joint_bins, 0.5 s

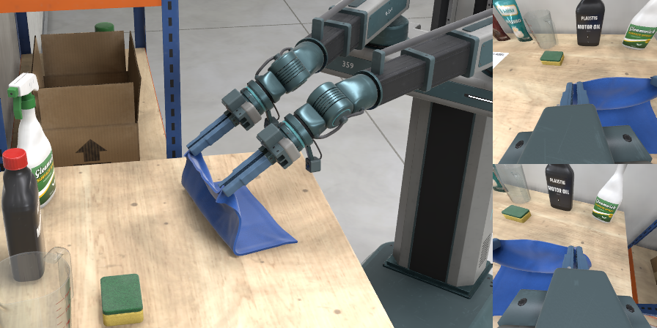R joints -5 55 94 -44 -47 54, 770 -223 1023, 72 -44 -53, -52 -86 0, 4. L joints -13 121 128 26 -36 -32, 856 -84 1023, 72 -44 -53, -52 -85 0, 8. Torso joints 661. Camera 1898 641 1786, -73 -48 -49, -56 83 2

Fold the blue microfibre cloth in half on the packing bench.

126 126 126 127 127 130 0 129 126 126 129 127 127 21 128
